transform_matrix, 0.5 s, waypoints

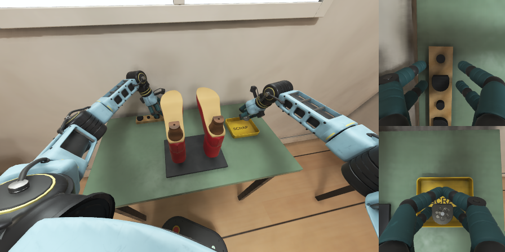R 680 -80 850, 38 23 -90, 50 -86 -1, 0, tips 19 -4 130, 19 6 131, -19 24 131, -19 -22 131. L 595 383 801, 15 -26 -95, -86 -50 0, 48, tips 19 32 131, 19 -32 131, -19 -32 131, -19 32 131. Base. Head 20 48. Camera 129 28 1297, 63 23 -75, 34 -94 0
right matrix: 0.776 0.503 0.381 0.680 0.447 -0.864 0.231 -0.080 0.445 -0.009 -0.895 0.850; gripper: 0.000; thumb: 0.019 -0.004 0.130; index: 0.019 0.006 0.131; middle: -0.019 0.024 0.131; ring: -0.019 -0.022 0.131
left matrix: 0.479 -0.865 0.151 0.595 -0.826 -0.502 -0.257 0.383 0.298 -0.002 -0.954 0.801; gripper: 0.048; thumb: 0.019 0.032 0.131; index: 0.019 -0.032 0.131; middle: -0.019 -0.032 0.131; ring: -0.019 0.032 0.131
base: 0.000 0.000 0.000
head: 0.346 0.838

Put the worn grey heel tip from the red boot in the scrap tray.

right matrix: 0.769 0.502 0.397 0.693 0.448 -0.865 0.227 -0.088 0.457 0.003 -0.890 0.815; thumb: 0.019 0.019 0.115; index: 0.019 -0.029 0.105; middle: -0.019 -0.012 0.112; ring: -0.019 0.014 0.111
left matrix: 0.480 -0.864 0.153 0.595 -0.824 -0.504 -0.259 0.383 0.300 -0.002 -0.954 0.801; middle: -0.019 -0.033 0.131
